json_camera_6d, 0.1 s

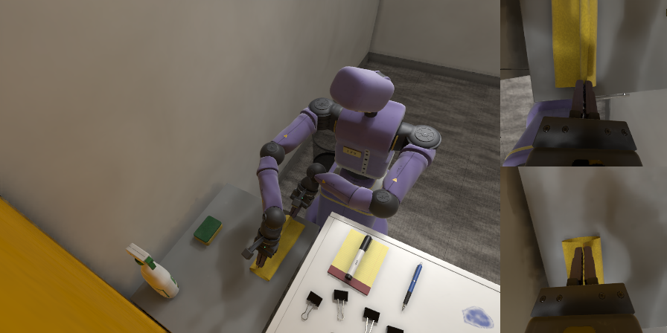R 33 305 945, -21 87 45, -83 -40 39, 2. L 153 166 1051, -35 82 45, -75 -54 38, 2. Camera 970, -9 -66 -75
{"right": {"position": [0.033, 0.305, 0.945], "rotation": [-0.522, 0.290, -0.802, -0.827, -0.401, 0.393], "gripper": 0.002}, "left": {"position": [0.153, 0.166, 1.051], "rotation": [-0.553, 0.207, -0.807, -0.754, -0.536, 0.380], "gripper": 0.002}}

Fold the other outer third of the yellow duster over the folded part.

{"right": {"position": [0.052, 0.325, 0.949], "rotation": [-0.518, 0.294, -0.803, -0.828, -0.407, 0.385], "gripper": 0.000}, "left": {"position": [0.175, 0.185, 1.056], "rotation": [-0.431, 0.275, -0.859, -0.847, -0.451, 0.280], "gripper": 0.000}}
